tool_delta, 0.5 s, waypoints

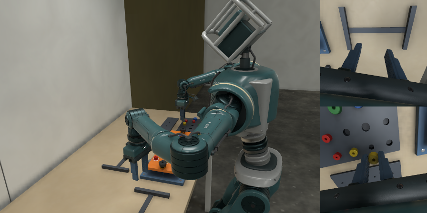R 117 611 1501, -1 100 -1, -34 -1 -94, 19. L -89 533 804, 0 100 1, -54 0 -84, 47. Base. Camera 699, -1 34 94, 100 4 0

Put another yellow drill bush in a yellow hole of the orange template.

R527597467500501500489 L500500500 B500500500
